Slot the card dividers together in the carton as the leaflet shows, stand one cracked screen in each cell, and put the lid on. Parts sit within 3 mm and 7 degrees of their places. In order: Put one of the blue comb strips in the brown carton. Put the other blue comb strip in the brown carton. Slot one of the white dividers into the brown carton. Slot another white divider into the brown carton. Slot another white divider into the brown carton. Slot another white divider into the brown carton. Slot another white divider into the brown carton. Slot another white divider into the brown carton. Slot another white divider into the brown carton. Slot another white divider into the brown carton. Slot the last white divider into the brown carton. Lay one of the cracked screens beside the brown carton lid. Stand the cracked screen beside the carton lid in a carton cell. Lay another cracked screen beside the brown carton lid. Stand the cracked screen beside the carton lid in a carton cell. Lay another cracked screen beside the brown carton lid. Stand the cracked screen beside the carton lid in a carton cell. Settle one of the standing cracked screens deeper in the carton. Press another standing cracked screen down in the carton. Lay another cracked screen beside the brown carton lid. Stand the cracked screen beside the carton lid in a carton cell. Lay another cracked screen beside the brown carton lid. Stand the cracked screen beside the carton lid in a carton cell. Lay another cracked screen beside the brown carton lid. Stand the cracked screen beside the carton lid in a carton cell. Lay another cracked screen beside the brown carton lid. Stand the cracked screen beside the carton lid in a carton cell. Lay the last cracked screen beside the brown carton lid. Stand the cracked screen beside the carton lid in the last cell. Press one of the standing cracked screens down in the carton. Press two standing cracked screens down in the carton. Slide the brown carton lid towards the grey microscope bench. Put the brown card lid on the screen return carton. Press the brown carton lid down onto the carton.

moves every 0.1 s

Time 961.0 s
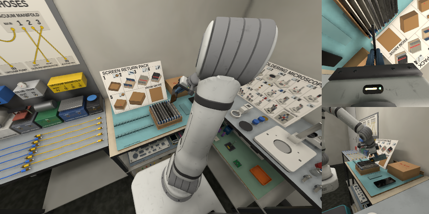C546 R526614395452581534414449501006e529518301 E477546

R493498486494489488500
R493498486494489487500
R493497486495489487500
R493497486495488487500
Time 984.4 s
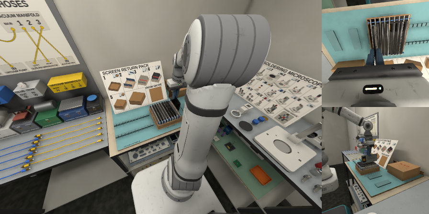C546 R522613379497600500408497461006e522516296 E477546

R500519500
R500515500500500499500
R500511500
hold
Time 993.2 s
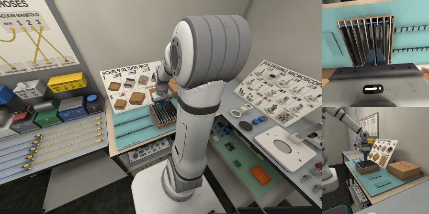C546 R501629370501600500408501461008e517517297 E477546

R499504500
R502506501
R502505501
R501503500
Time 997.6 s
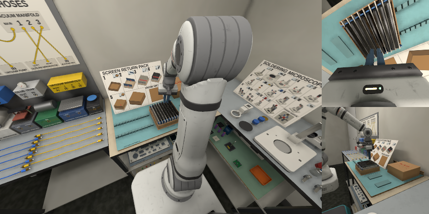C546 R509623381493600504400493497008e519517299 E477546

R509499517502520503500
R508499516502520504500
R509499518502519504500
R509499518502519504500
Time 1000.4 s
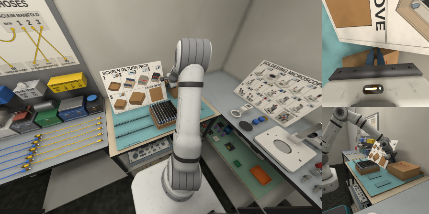C546 R514635438480587545466451580008e523533335 E477546

R499507502
hold
hold
hold
hold
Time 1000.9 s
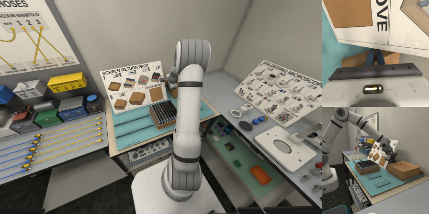C546 R513637439480587545466451580008e523534336 E477546

R502500501
R504500502
R505500502
R505499502
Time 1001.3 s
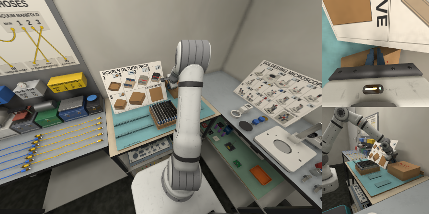C546 R515637440480587545466451580008e524534336 E477546

R506499502
R508500503
R510500504
R512500505
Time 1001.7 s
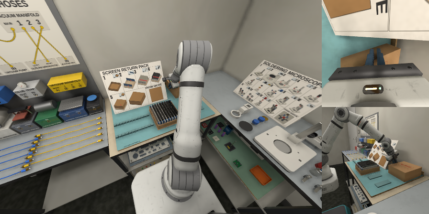C546 R518637441480587545466451580008e525535337 E477546

R513500505
R512500505
R512500505
R513499506
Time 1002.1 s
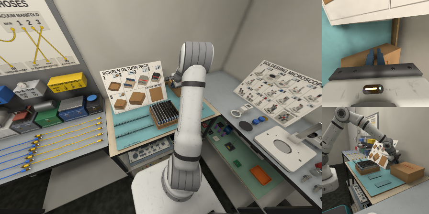C546 R523637443480587545466451580008e527536339 E477546

R513499506
R512500505
R512501505
R513500506
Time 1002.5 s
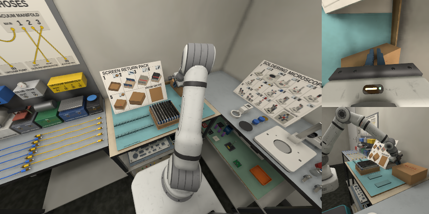C546 R528637446480587545466451580008e530538340 E477546

R513500505
R513500505
R513500505
R512500505
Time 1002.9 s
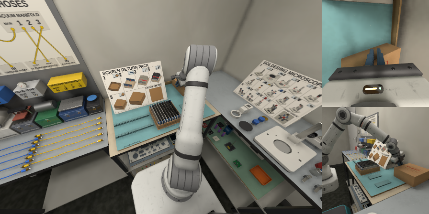C546 R534637448480587545466451580008e532539342 E477546

R509500504
R507499502
R506499502
R505499502
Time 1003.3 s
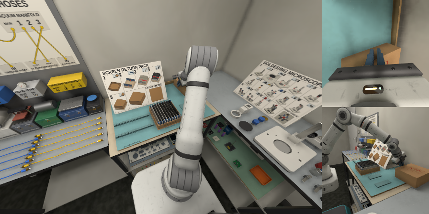C546 R537637449480587545466451580008e534540343 E477546

R505500502
R505500502
hold
hold
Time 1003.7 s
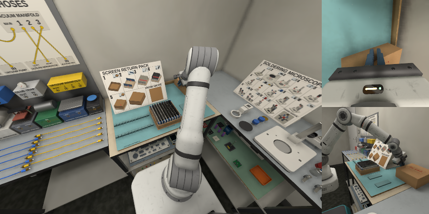C546 R538637450480587545466451580008e534541344 E477546

hold
R498497498
R497493495
R498488493
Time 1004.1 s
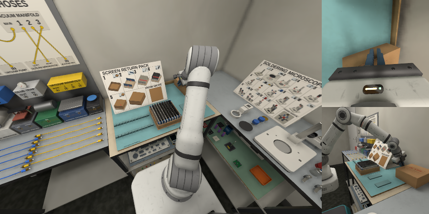C546 R537636448480587545466451580008e534540343 E477546

R501484492
R504478490
R506474488
R511473487502500501500
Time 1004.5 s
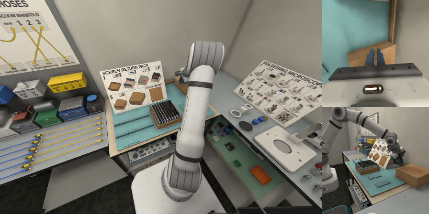C546 R539626444480587545466450580008e534535337 E477546

R518477487505500502540
R530484488509500504540
R540491488513500505540
R547495488515500506540
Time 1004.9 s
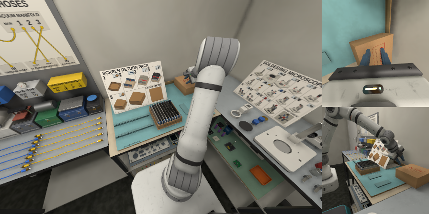C546 R552621439475578557469437572034e539531329 E477546

R548495488516500507540
R547496489516500507540
R544500490515500506540
R535509495511500504540
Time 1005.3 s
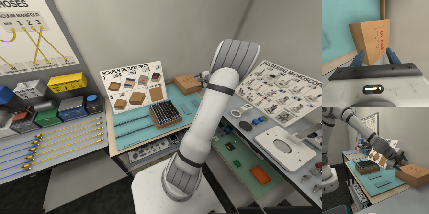C546 R571620435469561572476421556070e549532326 E477546

R526517500507500502536
R518523505503500501500
R513524506
R508520505
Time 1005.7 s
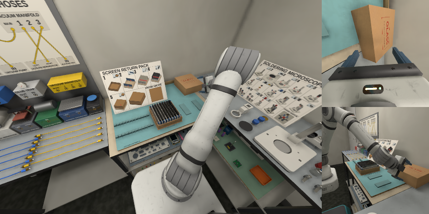C546 R578628436467558575477418553101e556538331 E477546

R505514503
R503507502
hold
hold
hold
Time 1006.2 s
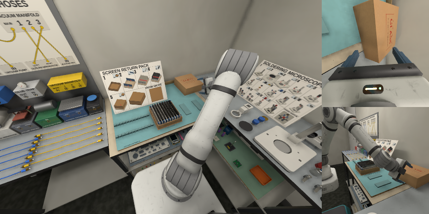C546 R579632437468558575477419553102e558540333 E477546

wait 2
E505501
E518502
E540504
E566507
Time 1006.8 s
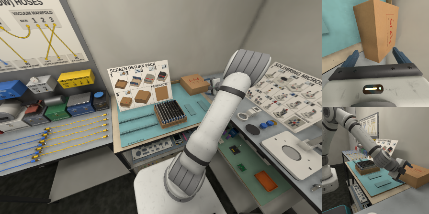C546 R591632432472558577480419554102e564540329 E480547

E592510
E616513
E638515
E657517
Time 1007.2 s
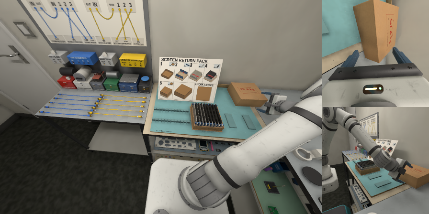C550 R678631363513558580509419557102e604539286 E510550

E671519
E681520
E686520
E687520
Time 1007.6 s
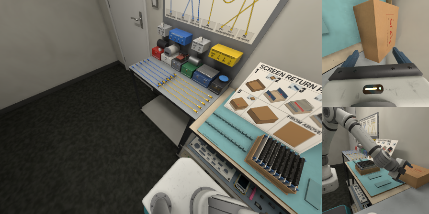C554 R721629230559558556542419540102e616538214 E547554

E682520
E673519
E660518
E642516
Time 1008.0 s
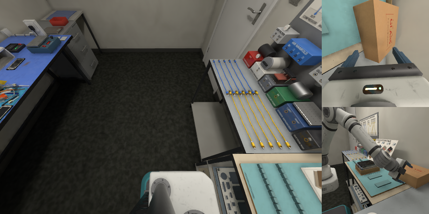C558 R660628083581558501558419501102e572536142 E590559

E621513
E597510
E570507
E543505
